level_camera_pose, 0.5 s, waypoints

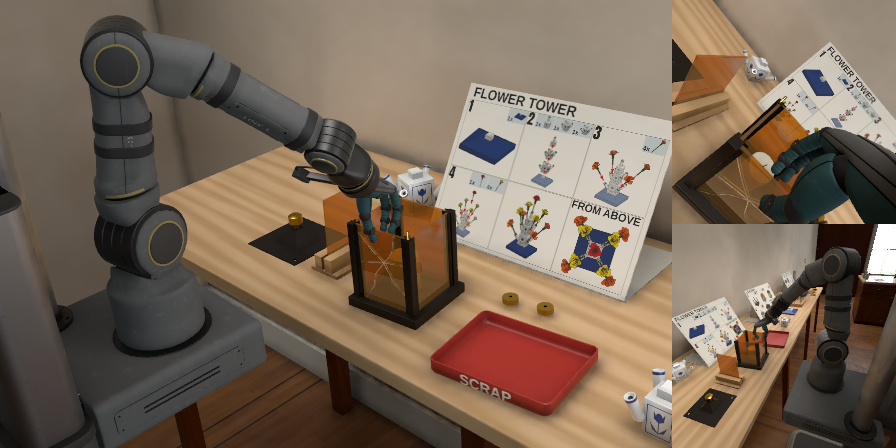R 8 634 1214, 0 100 0, 66 0 75, 23, tips 13 21 104, 20 56 105, 5 57 105. Base. Camera 793, -4 45 89, 100 10 0
R502659554500600500566500575023t500500500i500500500m500500500 B500500500

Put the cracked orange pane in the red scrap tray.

R502662554501600500566500575007t500508500i500490500m500492500
